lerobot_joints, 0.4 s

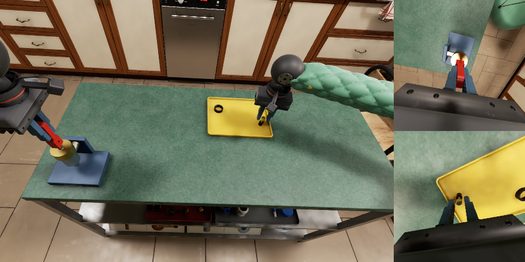R joints 92 39 -90 104 -89 91 -101, 767 -120 49, 0 0 -100, 26 97 0, 24. L joints 111 80 -92 118 102 -105 124, 595 500 209, 0 0 -100, -100 8 0, 13. Torso joints 450. Camera 301 181 619, 58 -7 -81, -5 -100 5
{"right_j1.pos": 91.6, "right_j2.pos": 39.5, "right_j3.pos": -89.5, "right_j4.pos": 104.0, "right_j5.pos": -88.6, "right_j6.pos": 90.7, "right_j7.pos": -100.5, "right_grip.pos": 22, "left_j1.pos": 111.1, "left_j2.pos": 80.4, "left_j3.pos": -91.6, "left_j4.pos": 117.6, "left_j5.pos": 101.8, "left_j6.pos": -104.8, "left_j7.pos": 123.9, "left_grip.pos": 12, "t1.pos": 450.5}

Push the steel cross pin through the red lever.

{"right_j1.pos": 91.6, "right_j2.pos": 39.5, "right_j3.pos": -89.6, "right_j4.pos": 104.0, "right_j5.pos": -88.6, "right_j6.pos": 90.7, "right_j7.pos": -100.5, "right_grip.pos": 0, "left_j1.pos": 110.4, "left_j2.pos": 80.7, "left_j3.pos": -91.8, "left_j4.pos": 117.8, "left_j5.pos": 101.3, "left_j6.pos": -104.1, "left_j7.pos": 123.7, "left_grip.pos": 0, "t1.pos": 450.5}
